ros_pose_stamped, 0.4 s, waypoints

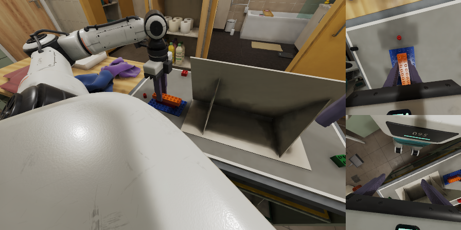R 303 -32 317, 0 0 -100, 1 100 0, 128. L 325 440 56, 1 0 -100, 87 50 1, 30. Base. Head 54 49. Camera 115 63 415, 38 54 -75, 81 -58 0
right_pose: {position: {x: 0.3034, y: -0.0318, z: 0.3165}, orientation: {x: -0.003, y: -1.000, z: -0.002, w: 0.000}}
right_gripper: {position: 0.1280}
left_pose: {position: {x: 0.3249, y: 0.4401, z: 0.0564}, orientation: {x: 0.501, y: 0.865, z: 0.004, w: 0.002}}
left_gripper: {position: 0.0304}
base: {forward: 0.0000, left: 0.0000, turn_left: 0.000}
head: {pan: 0.951, tilt: 0.851}

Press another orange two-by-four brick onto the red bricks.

right_pose: {position: {x: 0.3034, y: -0.0328, z: 0.3164}, orientation: {x: -0.005, y: -1.000, z: -0.002, w: 0.000}}
left_pose: {position: {x: 0.3249, y: 0.4402, z: 0.0584}, orientation: {x: 0.501, y: 0.865, z: 0.001, w: 0.002}}
left_gripper: {position: 0.0004}
head: {pan: 0.948, tilt: 0.851}
